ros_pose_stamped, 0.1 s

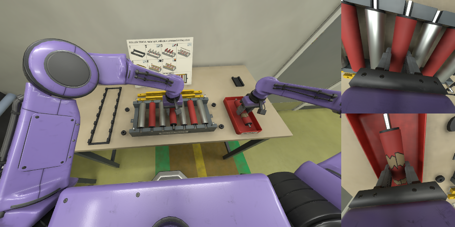R 466 -457 45, 0 0 -100, -1 100 0, 37. L 475 -38 72, 0 0 -100, -1 100 0, 37. Base. Head -4 57. Camera 120 -5 612, 54 -3 -84, -6 -100 0
right_pose: {position: {x: 0.4659, y: -0.4570, z: 0.0451}, orientation: {x: 0.004, y: -1.000, z: 0.001, w: 0.001}}
right_gripper: {position: 0.0372}
left_pose: {position: {x: 0.4745, y: -0.0381, z: 0.0722}, orientation: {x: 0.004, y: -1.000, z: 0.002, w: 0.001}}
left_gripper: {position: 0.0372}
base: {forward: 0.0000, left: 0.0000, turn_left: 0.000}
head: {pan: -0.065, tilt: 1.000}

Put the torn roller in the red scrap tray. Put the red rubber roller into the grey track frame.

right_pose: {position: {x: 0.4662, y: -0.4571, z: 0.0309}, orientation: {x: 0.004, y: -1.000, z: 0.001, w: 0.000}}
right_gripper: {position: 0.0000}
left_pose: {position: {x: 0.4746, y: -0.0382, z: 0.0605}, orientation: {x: 0.004, y: -1.000, z: 0.002, w: 0.000}}
left_gripper: {position: 0.0271}
